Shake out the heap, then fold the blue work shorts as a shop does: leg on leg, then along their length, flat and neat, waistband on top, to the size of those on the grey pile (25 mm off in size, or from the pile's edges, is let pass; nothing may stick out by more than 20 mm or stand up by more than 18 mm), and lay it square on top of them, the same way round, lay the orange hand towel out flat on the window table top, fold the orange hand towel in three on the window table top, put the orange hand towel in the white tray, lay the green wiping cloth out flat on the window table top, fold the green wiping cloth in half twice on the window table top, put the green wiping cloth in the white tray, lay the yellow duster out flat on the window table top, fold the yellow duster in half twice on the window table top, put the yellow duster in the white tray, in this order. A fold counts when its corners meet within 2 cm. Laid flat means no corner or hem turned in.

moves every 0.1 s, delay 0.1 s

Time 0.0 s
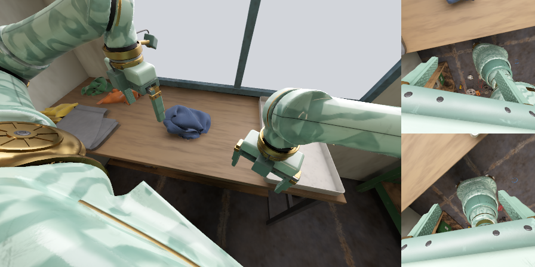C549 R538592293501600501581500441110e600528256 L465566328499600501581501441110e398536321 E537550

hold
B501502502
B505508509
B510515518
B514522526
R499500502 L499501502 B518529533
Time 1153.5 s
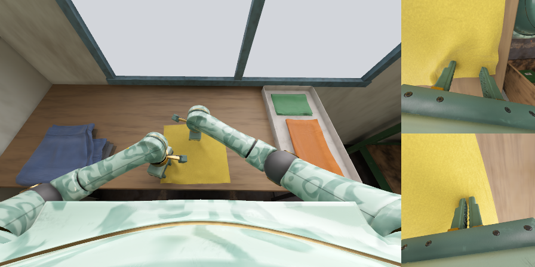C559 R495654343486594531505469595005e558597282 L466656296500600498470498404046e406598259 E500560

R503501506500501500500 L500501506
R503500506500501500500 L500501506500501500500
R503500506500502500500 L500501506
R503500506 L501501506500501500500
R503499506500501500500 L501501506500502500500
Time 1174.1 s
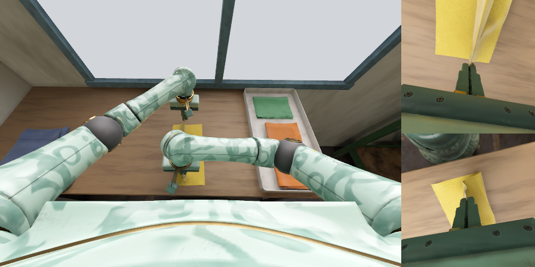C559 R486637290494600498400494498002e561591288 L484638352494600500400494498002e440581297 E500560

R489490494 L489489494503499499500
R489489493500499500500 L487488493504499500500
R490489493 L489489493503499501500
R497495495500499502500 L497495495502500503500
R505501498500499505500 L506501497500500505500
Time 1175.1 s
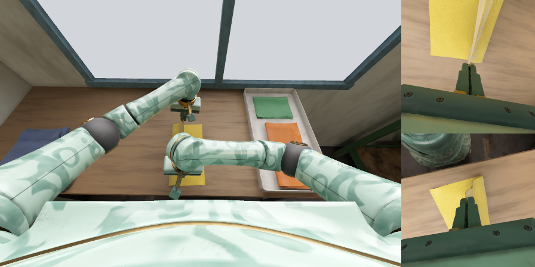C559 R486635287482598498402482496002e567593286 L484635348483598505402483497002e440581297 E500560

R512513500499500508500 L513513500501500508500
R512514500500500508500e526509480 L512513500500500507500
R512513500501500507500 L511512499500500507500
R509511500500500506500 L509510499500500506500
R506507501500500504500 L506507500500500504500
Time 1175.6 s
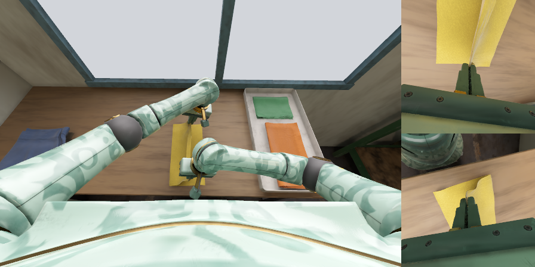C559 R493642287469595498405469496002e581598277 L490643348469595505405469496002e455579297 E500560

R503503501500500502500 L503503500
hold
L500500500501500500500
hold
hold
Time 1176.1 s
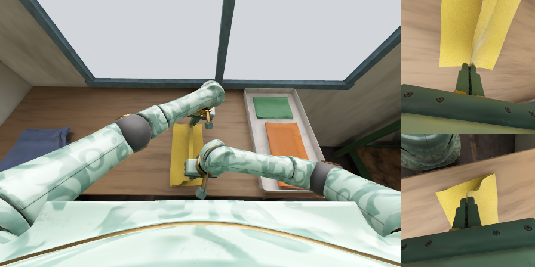C559 R495644288465594498406465496002e585598275 L492644349465594505406465496002e460578297 E500560

hold
hold
R501502499 L501501500
R503504499500500499500 L503504500499500499500
R505507499500500498500 L504507500498500498500
R506510499500500497500 L505509500499500497500
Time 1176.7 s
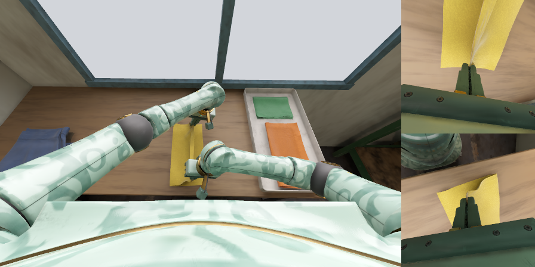C559 R495645288466594498406466496002e585598274 L493646349466594504406466497002e462577297 E500560

R506512499500500496500 L505510500499500496500
R505511499500500495500 L506511500499500494500
R505511500500500492500 L505511501499499491500
R504510500501500489506 L503511500500499489515
R502507499501500489500 L501508500500500489507
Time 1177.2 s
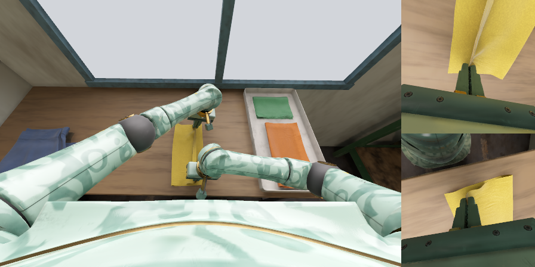C559 R498651288476597498403476496002e583598275 L495652349477597502403477496002e463577296 E500560

R499504499500500491509 L499504499500500491500
R498502500500500493500 L498501499500500493500
R497501500500500494508 L497500500501500494516
R497499500500500494500 L496499500501500494500
R496498499500500494509 L496499499500500494509
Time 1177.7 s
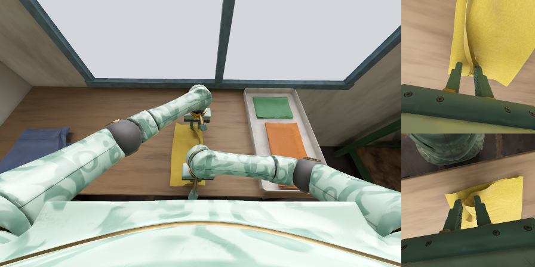C559 R498653287491600498401491496023e575599277 L495653349491600503400491496024e453581296 E500560

R496499500501500494500 L496499500500500494500
R496500501501500495503 L496500500500500495503
R497500500500500496500 L497500499500500496500
R498499500500500497500 L498500499500500497500
R499499500
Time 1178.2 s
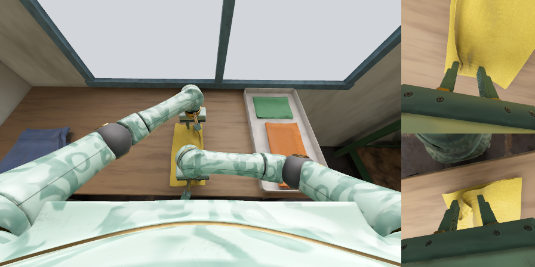C559 R496653287500600499400500496035e568598279 L493653349500600503400500496035e446584295 E500560

hold
hold
hold
hold
hold
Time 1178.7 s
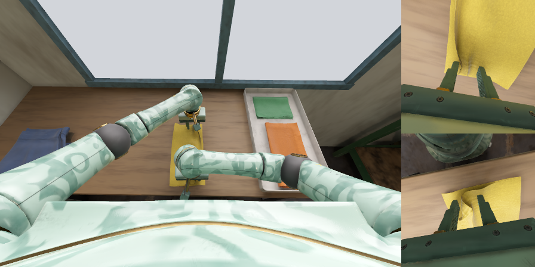C559 R496653288500600499400500496035e567598280 L493653349501600503400501496035e445584294 E500560

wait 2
R501500499 L501500500
R503501498500500499500 L503500501500500499500
R505501496 L504501501
R506501496500500499500 L505501501500500499500
R507500498 L507500500
R508500499 L508500500500500499500
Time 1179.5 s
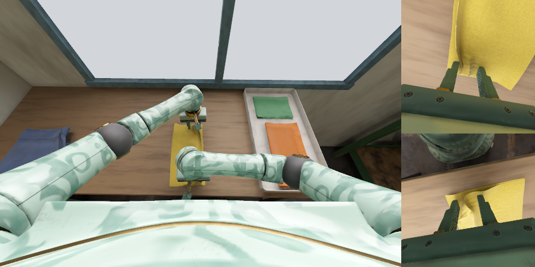C559 R498653286502600499400502496035e569598279 L494654349502600503400502496035e447584295 E500560

R508500500 L508500500
R508500500 L508500500
R508500500 L509499500
R509500500 L509499500
R509500500e507501496 L508499500
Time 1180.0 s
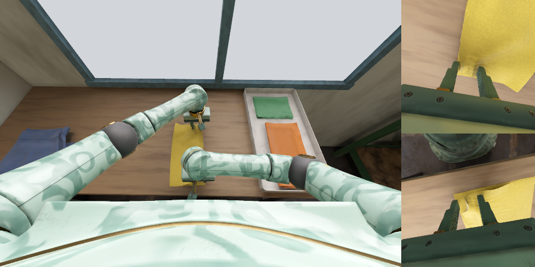C559 R502653286502600499400502496035e573598279 L499654349503600503400503496035e451583295 E500560

R508500499 L507500500
R506500499 L505500500
R504500499 L504499500
L502499500
hold
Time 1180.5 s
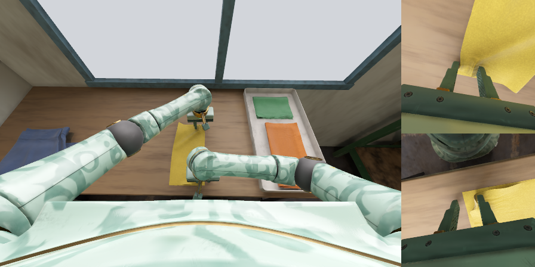C559 R505654286502600499400502496035e576598278 L502654350503600503400503496035e454582295 E500560

hold
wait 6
R502499500 L499499500
R503499500 L498499500
R505499500 L497499500
R506499499 L496498500
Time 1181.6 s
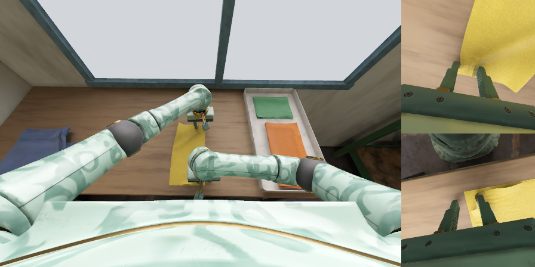C559 R506653286502600499400502496035e577598278 L502654350503600503400503496035e454582295 E500560

R506498500 L496496500
R506498500 L497494500
R506499500 L498493499500500501500
R505500500 L499493499
R504501499 L499493499500500501500
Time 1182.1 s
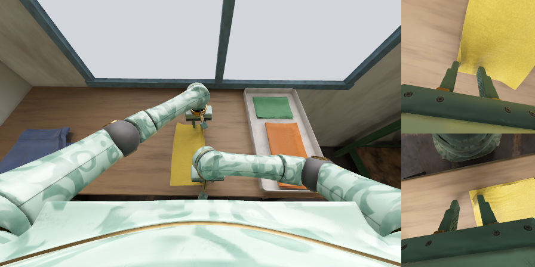C559 R510653287502600499400502496035e580597278 L500652350502600503400503496035e452582295 E500560

R504501499 L499492499
R503500499 L500493499
R502500500 L500496499
hold
L499499500
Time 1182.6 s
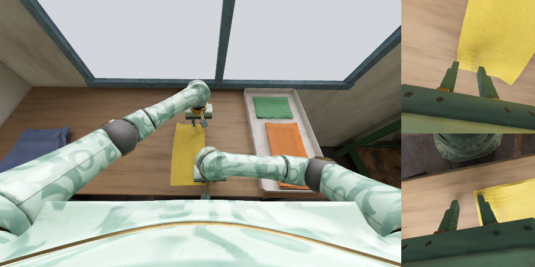C559 R511653286502600499400502496035e582597277 L500649349502600503400502496035e450582296 E500560

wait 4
R500499500
hold
hold
hold
L500501499500500501496
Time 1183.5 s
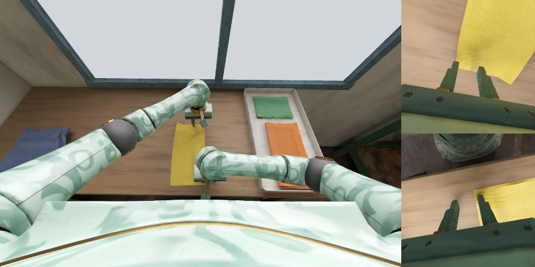C559 R511653287502600499400502496035e582597277 L500648350502600503400502496035e450582296 E500560

R499500500 L499502500500500501488
L497504501500500500500
R500500499 L497505501500500499492
R500500499 L497506500499500500500
R499501499 L497506500499500500493
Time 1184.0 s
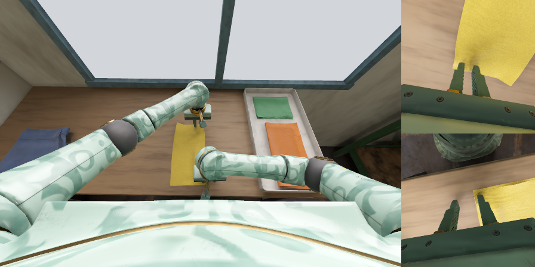C559 R511653286502600499400502496035e582597277 L499651350501600503400501496015e450582296 E500560

L498505500
L497505500
R500500498 L497505500
L498504500
hold
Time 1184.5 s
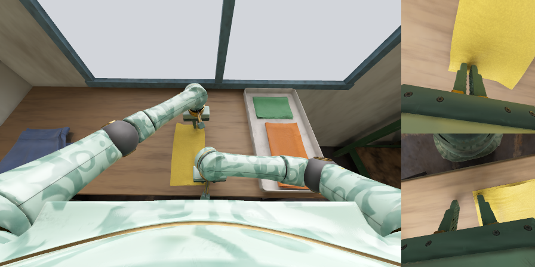C559 R511654286502600499400502496035e582597277 L497654350501600502400501496007e451582295 E500560

L500500500499500500503
L500500500499500500503
L500499500500500500503
L500499500501500500497
hold
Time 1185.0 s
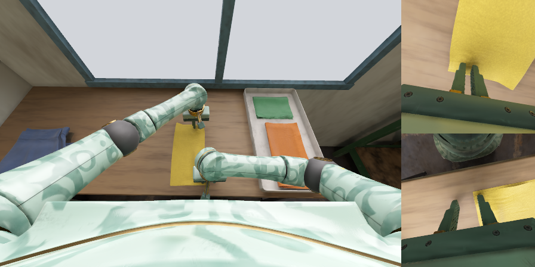C559 R511654286502600499400502496035e582597277 L497654350501600501400501496011e451582296 E500560

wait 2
R500500500 L500500499
R500502500 L500502499
R500503499 L500503500
R500503499 L500503500
R500502500 L500502500
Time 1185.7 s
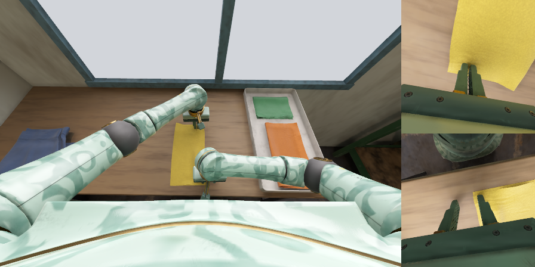C559 R511655286502600499400502496035e582597277 L497655350501600502400501496004e451582295 E500560

R500502500 L500503500
R500503500 L500503500
L500504500
hold
hold
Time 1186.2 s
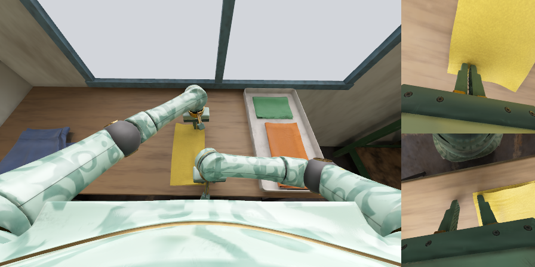C559 R511655286501600499400501496035e582598277 L497656351501600502400501496004e452582296 E500560

L499503500
hold
L500502499
hold
L499503500
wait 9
R500500500 L500500500
R500497500 L500496499
R501492500 L499492499
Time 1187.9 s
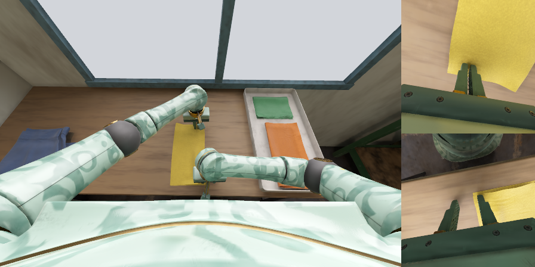C559 R511655286501600499400501496035e582597277 L497655350501600502400501496004e452582295 E500560

R501488500500501499505 L499489499500499500505
R504486503500506500500 L499487499499495500500
R507487507500510500500 L497487499499491500508
R510487510500513500500 L496488499500488500500
R511487512500516500500 L496489498499486500505
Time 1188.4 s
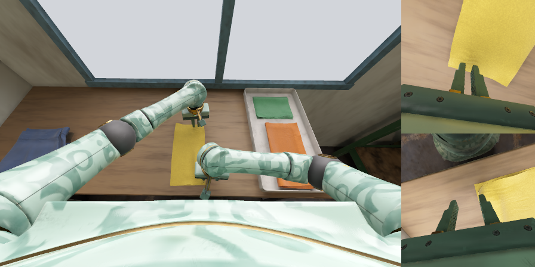C559 R513649288502600499400502506040e583596279 L496649350501600501401501487012e449582296 E500560

R511487513500517500500 L496489497499485500500
R511487513500517500500 L495489497499485500505
R511487513500516500500 L495489497499485500500
R510488513500516500505 L496489496499485501503
R509490511500513500500 L496491497499488501500
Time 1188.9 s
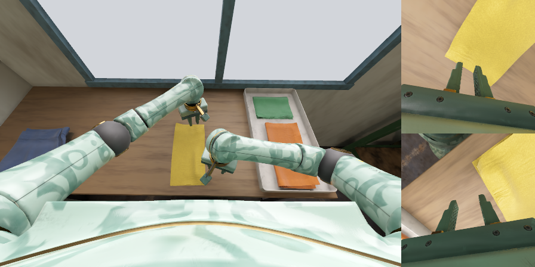C559 R519642295501600499407501536041e589592281 L494643348501600501408501460025e445583295 E500560

R506492508500509500496 L497493499500492500500
R503496504500505500500 L499496499500496500500
hold
L500500499
L500500500
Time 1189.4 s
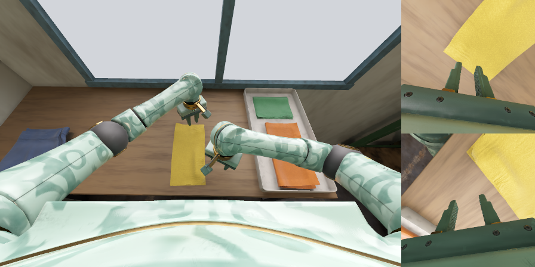C559 R522639298500600499412501547042e591589283 L493641348500600500413501451025e443583295 E500560

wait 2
B500501500
B502509500
B504523500
B506534500
B507536500
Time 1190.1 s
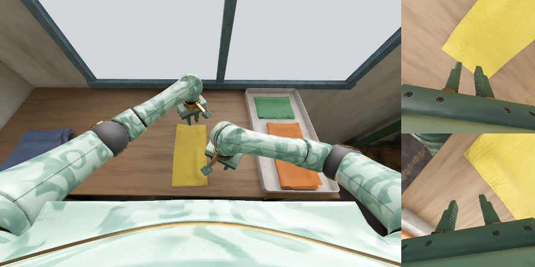C559 R521639298500600499412500547042e590589283 L492641348500600500413500451025e442583296 E500560

B505527499
hold
hold
hold
hold
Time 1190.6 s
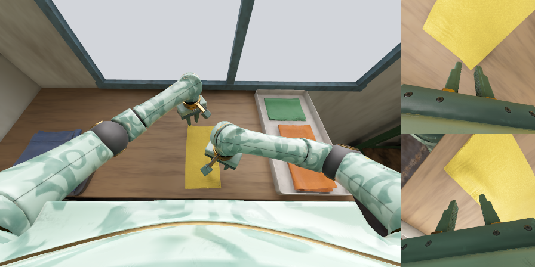C559 R521639298501600499412501547042e591589283 L493641348501600500413501451025e443583296 E500560

hold
hold
hold
R500500498 L500500500500497500500
R500502496500501500500 L499501500500493500505
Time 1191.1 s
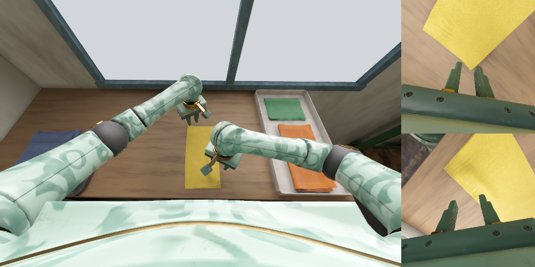C559 R521639298500600499412501547042e591589283 L493641348500600500413500451025e443583295 E500560

R500503494 L499501499500489500500
R501504493500502500500 L499501499500486500500
R501504492 L499502499500485499500
R500504491500502500500 L499503499500484499500
R500504491 L499502500500484500500
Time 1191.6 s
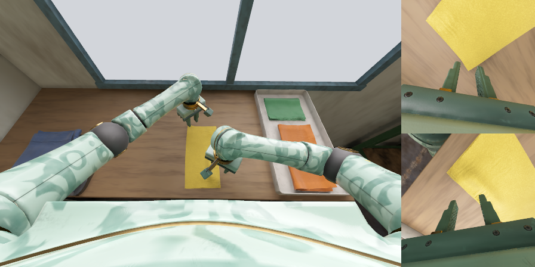C559 R522641295500600499413501549042e592590281 L492642348501600500425501434030e443584295 E500560

R500504492500502500500 L499502500500484500503
R500504491 L499502499500484500500
R500504491500502501500 L499502499500484500504
R500504491 L499501500500484499500
R500505491500502500500 L500501500500484499500
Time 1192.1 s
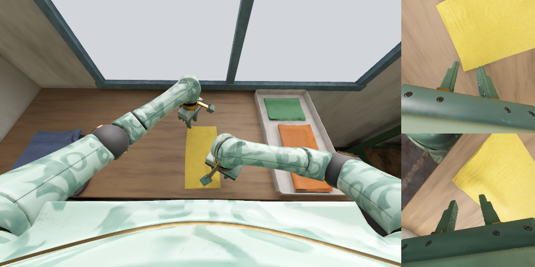C559 R522643290500600499415501552042e593592278 L492643347501600500448501415035e444585294 E500560

R500505491 L499502500500485500500
R500505491500502500500 L499502500500485500504
R500505491 L499502500500484499500
R500504491500502500500 L499502500500484499500
R500503492 L499502500500484500500
